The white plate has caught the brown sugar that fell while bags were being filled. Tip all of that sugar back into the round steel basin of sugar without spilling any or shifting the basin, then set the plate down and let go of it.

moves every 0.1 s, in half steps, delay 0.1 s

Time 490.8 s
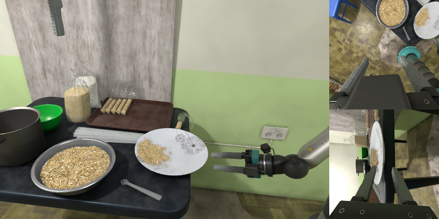C528 R549620387415533541529594485039e652562380 L453512324500600500578500563080e495466272

hold
hold
R499500501
R494502503
R489504506
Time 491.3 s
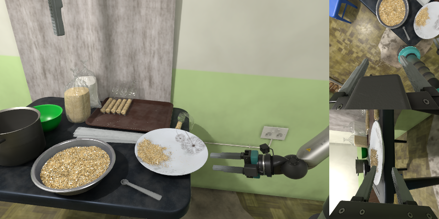C528 R548620387415533541529594486039e652562380 L453512324500600500578500563080e495466272

R483506509500500500496
R478508512
R473510513500500500496
R472510515
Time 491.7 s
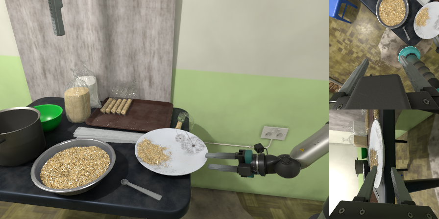C528 R545621389415533541529595486035e649563380 L453512324500600500578500563080e495466272

R472510515500500500496
R473510513
R475510512500500500496
R478508512
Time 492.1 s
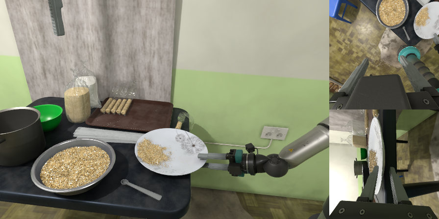C528 R538624392415532541529595486024e644566380 L453512324500600500578500563080e495466272

R482506510500500500496
R487504505
R492502503
hold
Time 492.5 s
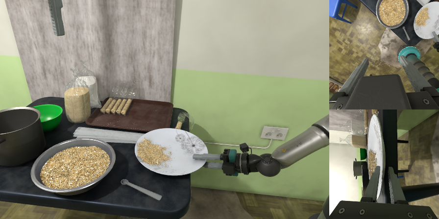C528 R534625394415532541529595486020e640567379 L453512324500600500578500563080e495466272

hold
R500500500
R500500500500500500495
hold
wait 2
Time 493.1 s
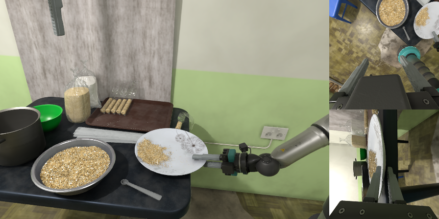C528 R534625394415532541529595486015e640567379 L453512324500600500578500563080e495466272

R500500500500500500495
hold
hold
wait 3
R500500500500500500503
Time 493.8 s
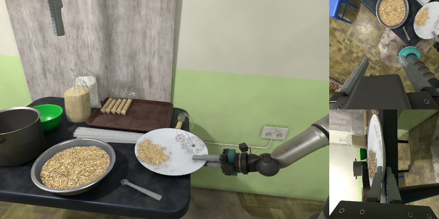C528 R534625394415532541529595486009e640567379 L453512324500600500578500563080e495466272

R500500500500500500503
R500500500500500500495
hold
hold
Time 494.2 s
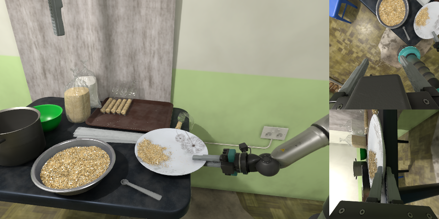C528 R534625394415532542529595486007e640567379 L453512324500600500578500563080e495466272

hold
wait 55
R500500500
R500498500
R500494500
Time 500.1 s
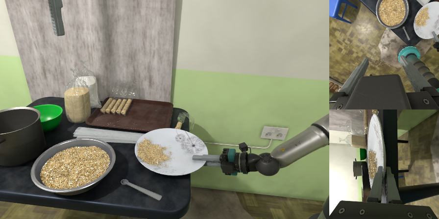C528 R534625394415533541529594485007e640567380 L453512324500600500578500563080e495466272

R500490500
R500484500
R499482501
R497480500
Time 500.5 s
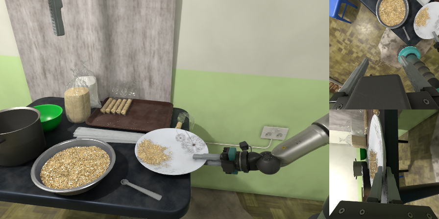C528 R534624394415533541530594485008e640566380 L453512324500600500578500563080e495466272

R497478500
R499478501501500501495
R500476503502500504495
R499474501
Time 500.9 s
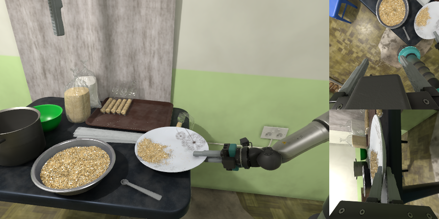C528 R534619394416534541531594485009e641565381 L453512324500600500578500563080e495466272

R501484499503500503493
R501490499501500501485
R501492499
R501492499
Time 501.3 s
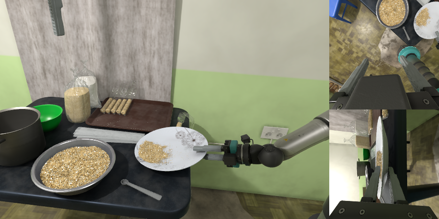C528 R534616395415533542529595486020e643564382 L453512324500600500578500563080e495466272

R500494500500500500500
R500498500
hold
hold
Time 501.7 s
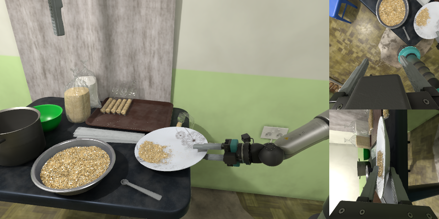C528 R534615394415533542529595486029e643564383 L453512324500600500578500563080e495466272

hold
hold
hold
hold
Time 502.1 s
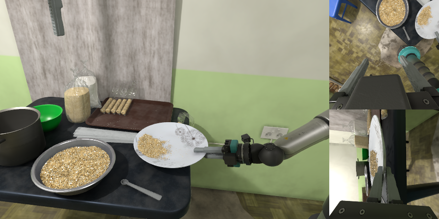C528 R534616394415534541530594485005e643564383 L453512324500600500578500563080e495466272

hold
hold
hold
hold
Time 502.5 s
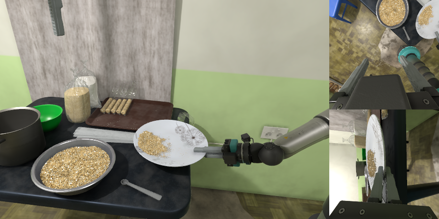C528 R534616394416535541531594485005e643564383 L453512324500600500578500563080e495466272

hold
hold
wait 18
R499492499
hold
